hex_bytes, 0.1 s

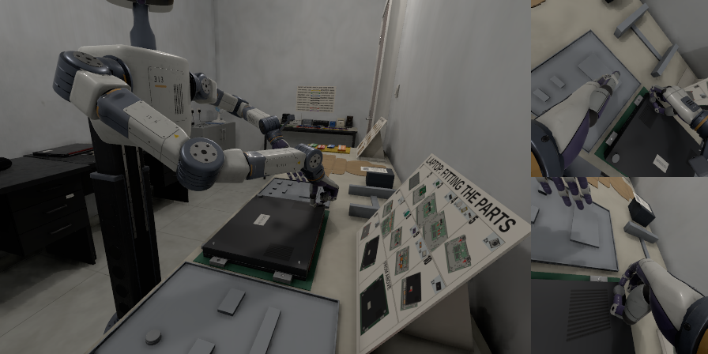R 198 361 826, 2 100 2, 75 -3 66, 9, tips 17 30 107, 18 63 109, 6 45 70, -10 42 62, -21 40 56. L 105 270 966, 1 50 -86, -70 -61 -37, 30, tips 56 -104 74, 27 -143 97, 4 -154 102, -18 -145 97, -40 -123 85. Base. Camera 380, 1 30 95, 100 -3 0

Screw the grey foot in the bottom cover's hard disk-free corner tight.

800800800800800800DE58037ED7FE8038277FC800800800800800800800800800800800800800800800B15800800800800800800800800800800800800800800800800800800
